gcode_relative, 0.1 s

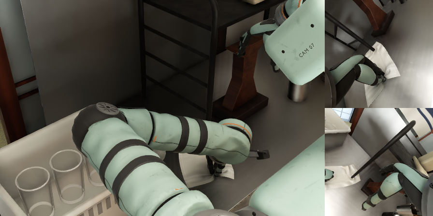R 388 -261 1112, 0 0 -100, 100 0 0, 81, tips 13 -10 103, 18 89 104, 3 90 105. L 374 -126 864, 0 0 -100, -87 50 0, 0, tips 12 -33 105, 16 -45 106, 3 -41 105. Camera -101 474 1604, 60 -54 -59, -67 -74 -1

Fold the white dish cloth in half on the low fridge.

T2 G91 G1 X-2.5 Y0.7 Z0.2 A0.0 B0.0 C0.5 S0.4
